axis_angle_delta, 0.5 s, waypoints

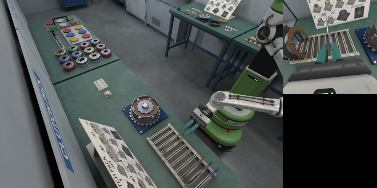R 858 44 994, 87 0 -50, 0 -100 0, 18. Base. Camera 1280 207 1721, -38 -54 -75, -82 58 1

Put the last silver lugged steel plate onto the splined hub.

position: 1.6 -0.2 -0.7
base: 0.0 0.0 0.0
